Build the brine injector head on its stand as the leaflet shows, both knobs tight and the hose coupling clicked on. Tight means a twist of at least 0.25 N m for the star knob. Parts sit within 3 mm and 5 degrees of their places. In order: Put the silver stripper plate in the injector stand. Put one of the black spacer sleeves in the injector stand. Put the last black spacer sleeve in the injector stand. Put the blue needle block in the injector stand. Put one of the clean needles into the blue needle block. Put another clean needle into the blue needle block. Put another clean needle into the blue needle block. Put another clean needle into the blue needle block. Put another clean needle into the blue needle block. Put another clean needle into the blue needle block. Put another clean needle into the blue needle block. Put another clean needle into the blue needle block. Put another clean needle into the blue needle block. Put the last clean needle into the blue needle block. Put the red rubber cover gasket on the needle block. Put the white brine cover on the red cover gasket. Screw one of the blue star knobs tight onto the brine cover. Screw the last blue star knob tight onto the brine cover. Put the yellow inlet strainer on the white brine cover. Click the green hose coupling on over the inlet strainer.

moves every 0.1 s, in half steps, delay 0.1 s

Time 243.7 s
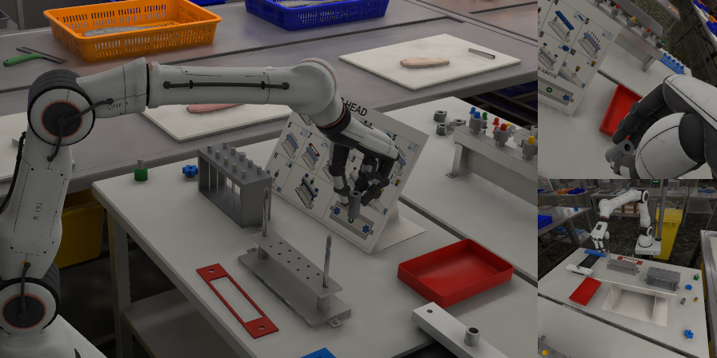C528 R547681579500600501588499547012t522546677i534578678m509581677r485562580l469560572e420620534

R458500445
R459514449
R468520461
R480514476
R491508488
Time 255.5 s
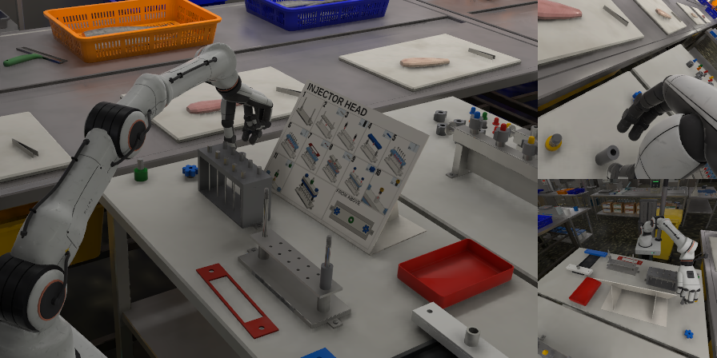C528 R489718720501600499560501580047t521532677i534601678m509600678r486557594l470556584e430658597

hold
hold
hold
R501506497
R501512497
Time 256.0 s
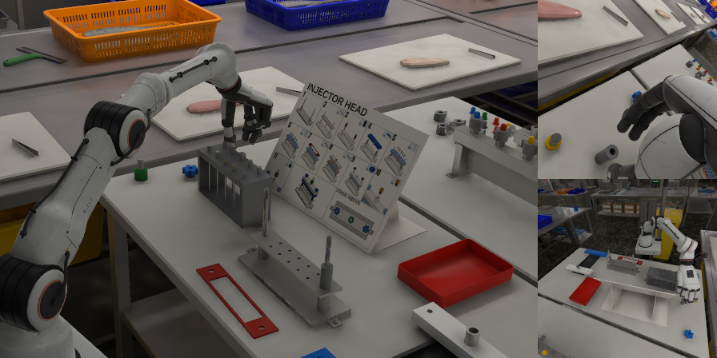C528 R489718720501600499560501580047t521532677i534601678m509600678r486557594l470556584e430657597

R500524500501500502500
R500532500
R500536500
R500534500
R500526500
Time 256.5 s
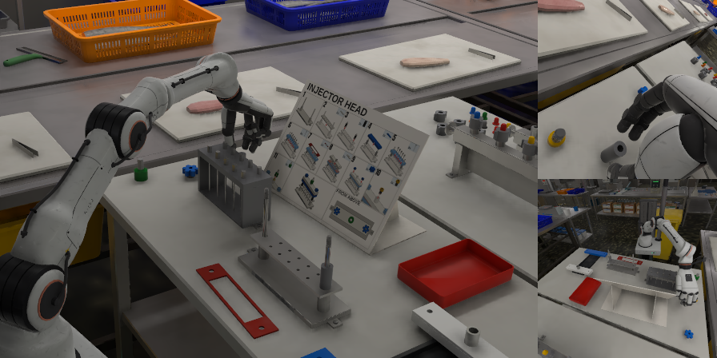C528 R489725720500600499560501580047t521532677i534601678m509600678r486557594l470556584e431658597

R502518499
hold
hold
R499496498
R499498498
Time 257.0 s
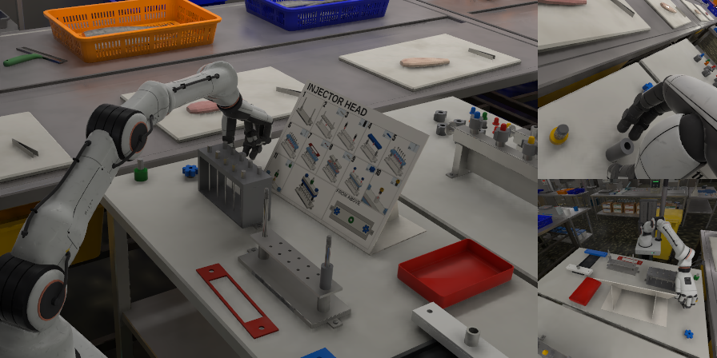C528 R489730721500600499560501580047t521532677i534601678m509600678r486557594l470556584e431659598

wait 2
Rt500505500i500493500m500494500
hold
Rt500505500i500493500m500494500
Rt500504500i500493500m500494500
Rt500504500i500493500m500494500
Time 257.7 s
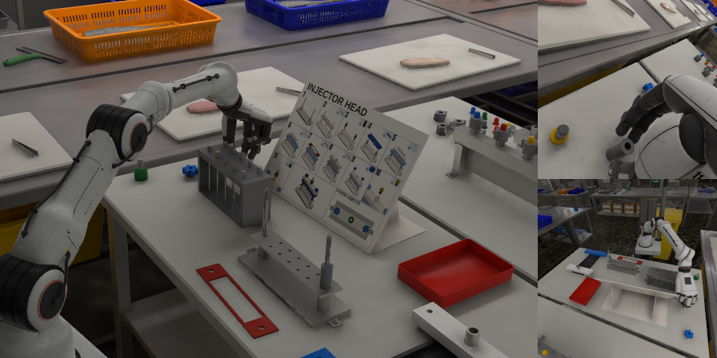C528 R489730721500600499560501580035t521538677i534593679m509594678r486557594l470556584e431659598

Rt500504500i500493500m500494500
Rt500505500i500493500m500494500
Rt500505500i500493500m500494500
Rt500505500i500493500m500494500
Rt500505500i500492499m500494499
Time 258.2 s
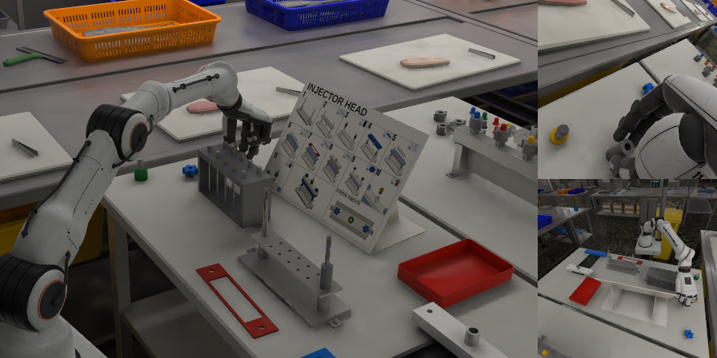C528 R489730721500600499560501580018t522544677i534582679m509584678r486557594l470556584e431659598

Rt500501500i499497499m500499499
Rt500507498i499496498m500497498r500500499l500500499
Rt501514496i498495498m500495498r500500496l500500496
Rt502517495i498492497m500493497l501501496
Rr500500496l501501496
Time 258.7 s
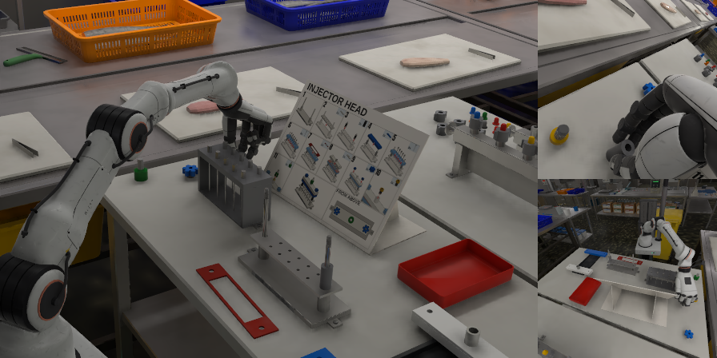C528 R489730721500600499560501580014t521546677i534580679m509582678r486557591l470556582e431659598

Rt501516496i498490497m500492497r500500496l501501496
Ri498491497r500500496
Rr500501496l500501497
Rr500501496l500501497
R501490497
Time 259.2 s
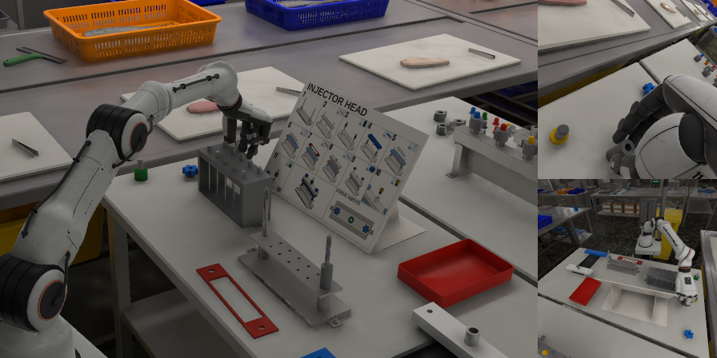C528 R489730721500600499560501580014t521546677i534579678m509582678r486557585l470557577e431659598

R501474497t502516495r499501496l500501497
R499450496
R495424493
R495410493r500502498l500501499
R499408492
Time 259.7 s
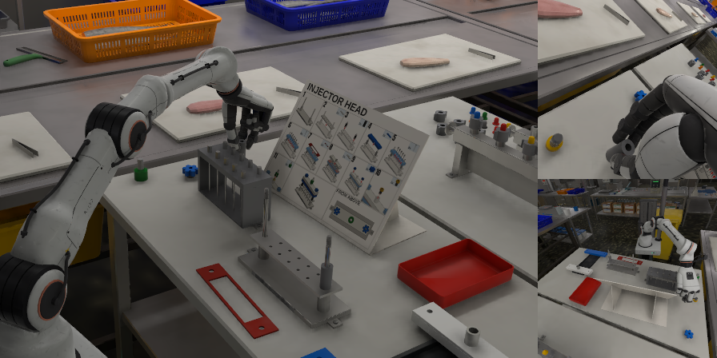C528 R489718720500600499560500580014t522546677i534579678m509582678r486558581l469559573e431658597

R500414483
R498420471498502501500
R496426455498504501500
R496440438500506500500
R497446424500508500500
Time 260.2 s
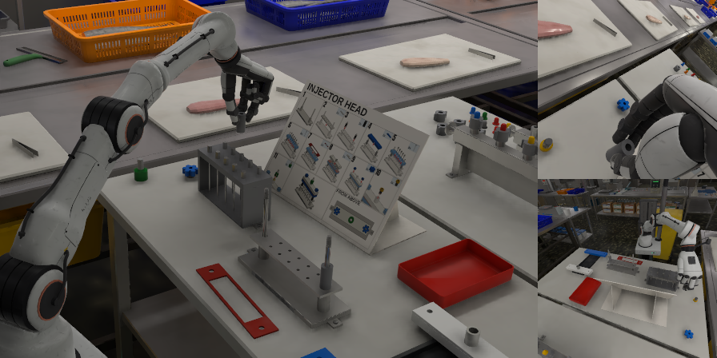C528 R488696713500600499562501579014t522546677i534579678m509582678r486560580l469560573e430654594

R495448419498508501500
R496450416498508501500
R497452420498508501500
R499458419498508501500
R505466417498506501500
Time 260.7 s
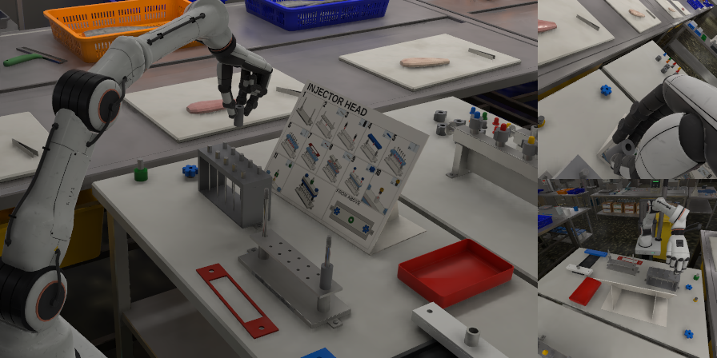C528 R487683692500600500568500574013t522546677i534579678m509582678r486560580l469560573e423633575

R509474411498506501500
R513484410496506501500
R515492409496506501500
R516498408498504501500
R517498410498504501500
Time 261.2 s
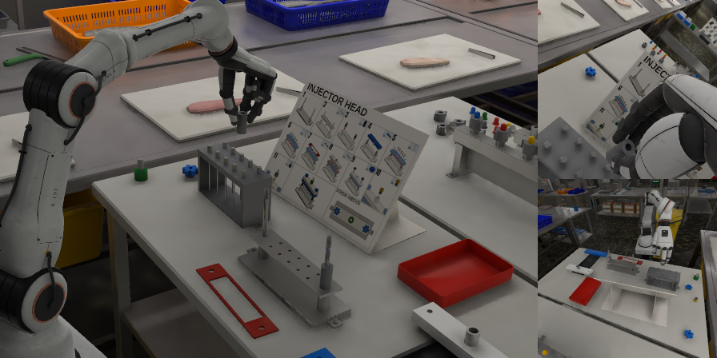C528 R490679668500600500572500570013t522546677i534579678m509582678r486560580l469560573e416623556

R517498410498506501500
R517498410498506501500
R518498407497506499500
R520498407497506499500i499492497m499491496r499501499
R521496409498504501500
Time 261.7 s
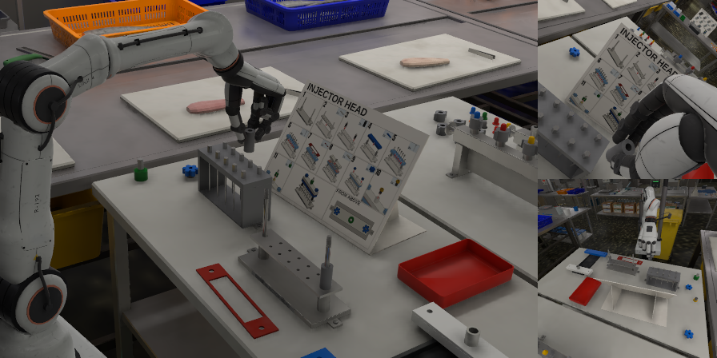C528 R495679644500600500575500566013t522546677i534579678m509582678r486560580l469560573e409619540

R521496409496504501500
R521498409496506501500
R522504410498506501500
R526510415
R526512428
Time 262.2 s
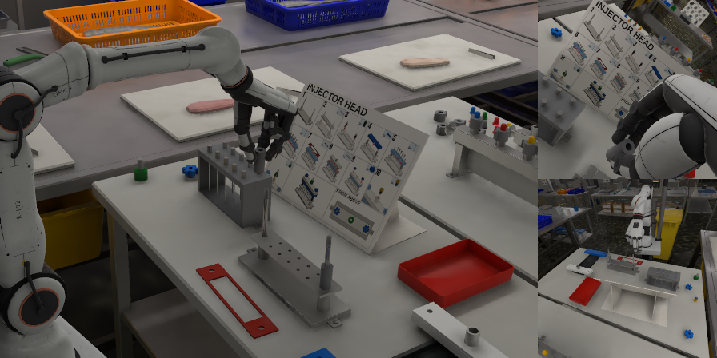C528 R501680619499600500578501563012t522547676i535578678m509582678r485561579l469560572e400617530

R519512450497502499500
R509508473
R502504489
R501500497498500501500
hold
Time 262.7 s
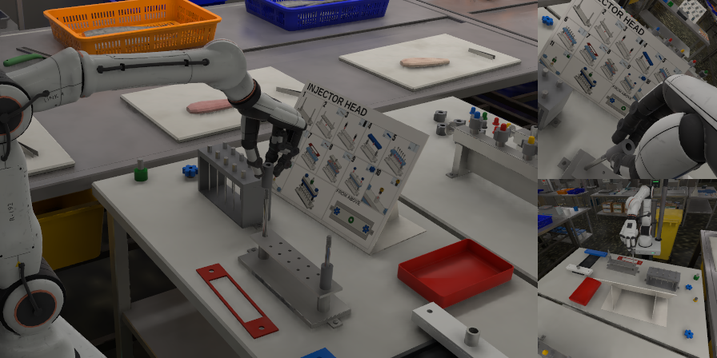C528 R505682610500600499578501562012t522547676i535578678m509582678r485561579l469560572e397617528

R499498498i498494498
R497500499
R498500501
R499502503
R499506503
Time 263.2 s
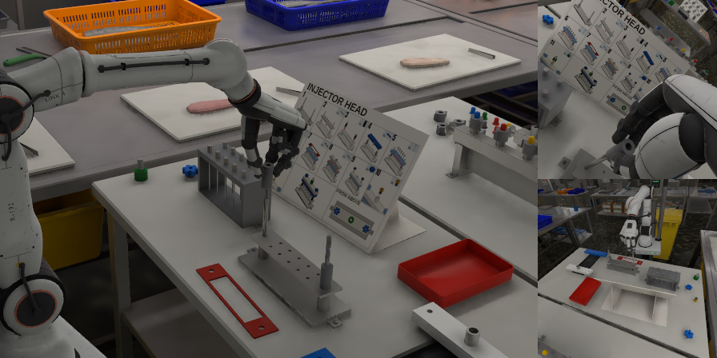C528 R505682610499600499578501562012t522547676i535579678m509582678r485561579l469560572e398617528

R499506503
R501504502
hold
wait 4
R498500501
hold
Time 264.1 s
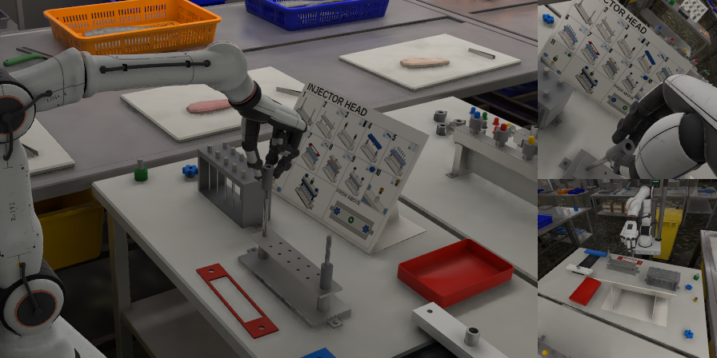C528 R505684611499600499578501562012t522547676i535579678m509582678r485561579l469560572e398617528

hold
hold
R499500498
R499502498
R497504499
R497506499
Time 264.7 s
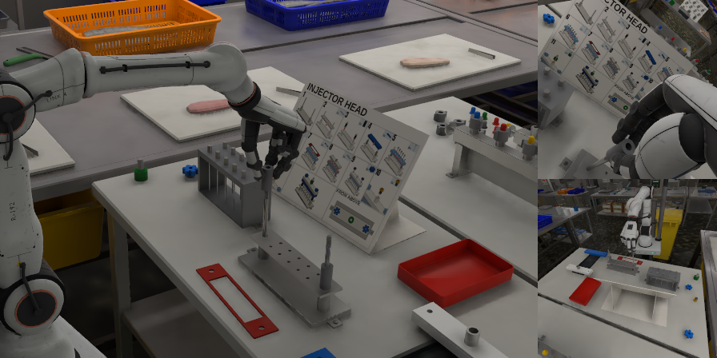C528 R505684611499600499578501562012t522547676i535579678m509582678r485561579l469560572e398617528

R498506501
R499508498
R499508498
R499506498
R499504498
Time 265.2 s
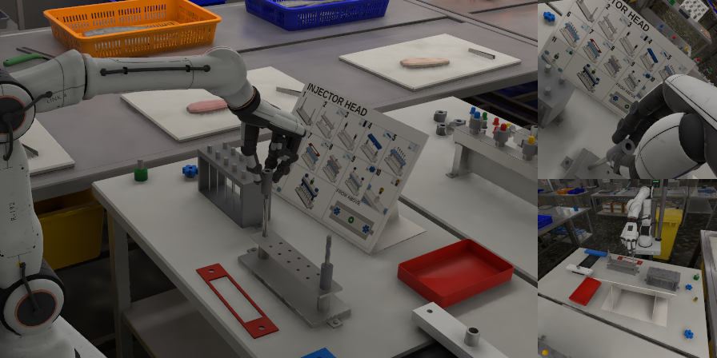C528 R505686611499600499578501562012t522547676i535579678m509582678r485561579l469560572e398617528

hold
hold
Rt500515496i498494498
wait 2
R500508500
R500518500
R499534498
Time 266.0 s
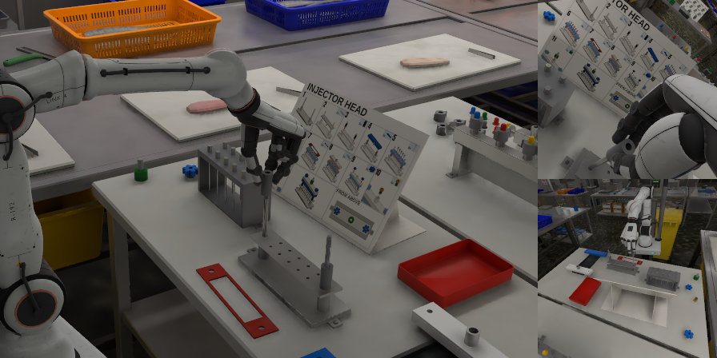C528 R505688611500600499578501562013t522547676i534579678m509582678r485561579l469560572e398617528

R499544498
R499548498
R499548498
R499546498
R497546499
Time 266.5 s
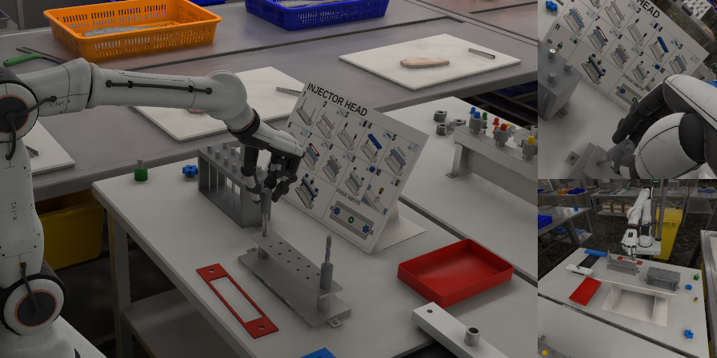C528 R505699611499600499578501562013t522547677i534579678m509582678r485561579l469560572e399617529

R497548499
R498546501
R498534501
R497522499
R499510498
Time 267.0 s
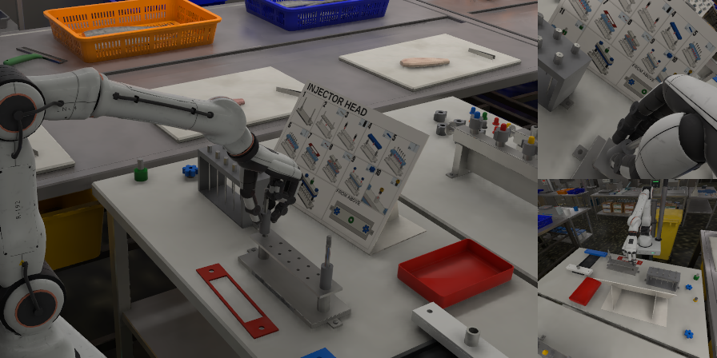C528 R505712611499600499578502562012t522547677i534578678m509582678r485561579l469560572e401617531

hold
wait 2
Rt500508498i499497499m500495498
Rt500499500i500499500m500499500
Ri500501500m500501500
Rt500499500i500502500m500502500
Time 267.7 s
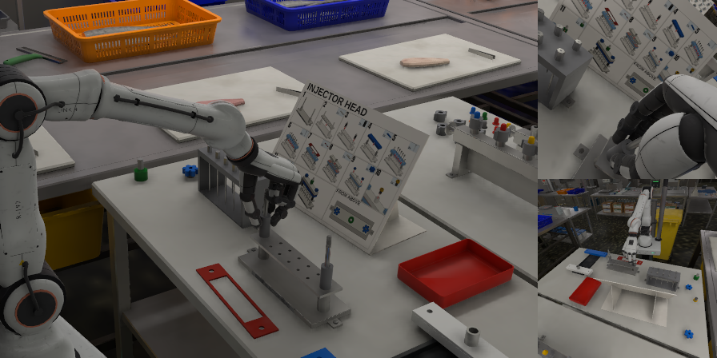C528 R505713611499600499578501562014t522546677i534579678m509582678r485561579l469560572e402617531

Rt500499500i500503500m500503500
Rt500498500i500503500m500503500
Rt500492499i500513499m500509499r500500504l501497503
Rt500488499i499515499m500513499r500498505l500498504
Rt500490500i499515500r500497510l501497508
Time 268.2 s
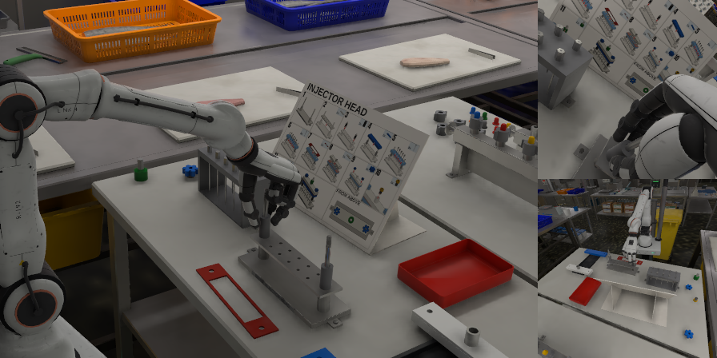C528 R505713611499600499578501562023t522542677i534584678m509588678r485560580l469559573e402617531

Rt500496500l501499505
Rr500500505
Rr500500503l501500502
Rr500500503l500500502
Rl500500502
